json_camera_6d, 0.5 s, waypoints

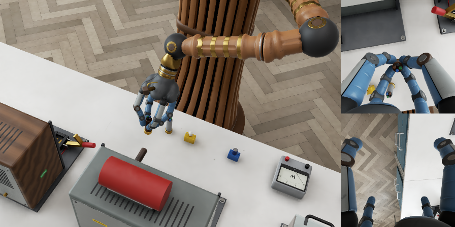R -546 -549 1538, -11 73 68, -92 19 -35, 195, tips 0 -110 179, 109 0 179, 0 109 179, -109 0 179. L -75 31 1372, -34 86 39, -91 -18 -38, 18, tips 0 17 178, 19 0 178, 0 -20 179, -19 0 178. Camera 2119, 5 -62 -78
{"right": {"position": [-0.546, -0.549, 1.538], "rotation": [0.384, 0.661, -0.644, -0.917, 0.191, -0.351], "gripper": 0.195, "thumb": [0.000, -0.110, 0.179], "index": [0.109, 0.000, 0.179], "middle": [0.000, 0.109, 0.179], "ring": [-0.109, 0.000, 0.179]}, "left": {"position": [-0.075, 0.031, 1.372], "rotation": [0.258, 0.479, -0.839, -0.906, -0.182, -0.383], "gripper": 0.018, "thumb": [0.000, 0.017, 0.178], "index": [0.019, 0.000, 0.178], "middle": [0.000, -0.020, 0.179], "ring": [-0.019, 0.000, 0.178]}}

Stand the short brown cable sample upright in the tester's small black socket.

{"right": {"position": [-0.547, -0.549, 1.539], "rotation": [0.385, 0.660, -0.645, -0.917, 0.190, -0.352], "gripper": 0.195, "thumb": [0.000, -0.110, 0.179], "index": [0.109, 0.000, 0.179], "middle": [0.000, 0.109, 0.179], "ring": [-0.109, 0.000, 0.179]}, "left": {"position": [-0.263, -0.009, 1.401], "rotation": [0.309, 0.481, -0.820, -0.902, -0.124, -0.413], "gripper": 0.003, "thumb": [0.000, 0.006, 0.172], "index": [0.004, 0.001, 0.170], "middle": [0.000, -0.003, 0.168], "ring": [-0.002, 0.000, 0.169]}}
